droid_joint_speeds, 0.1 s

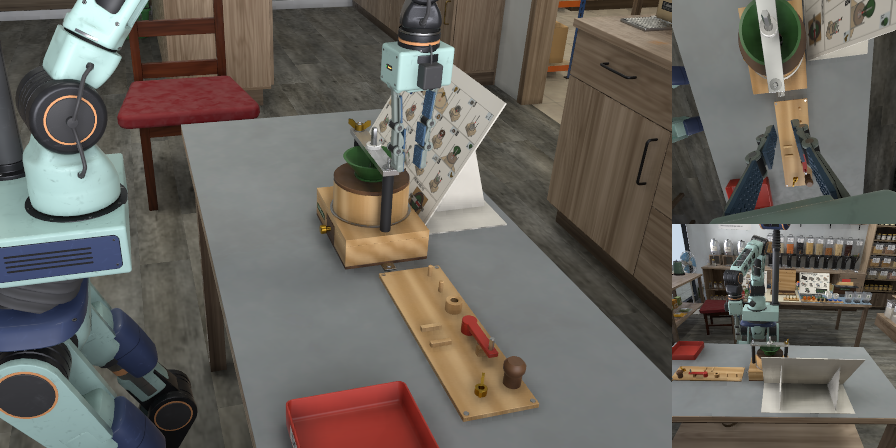R joints -16 31 -29 89 16 65 65, 553 -42 1042, -1 0 -100, 99 15 -1, 28. Torso joints 373. Base. Camera 141 -1052 1521, 24 84 -49, 96 -27 2

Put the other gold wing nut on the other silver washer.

[0.40, 0.19, -0.06, 0.00, 0.17, -0.17, -0.11, 0.80, 0.000, 0.000, 0.000, 0.00]
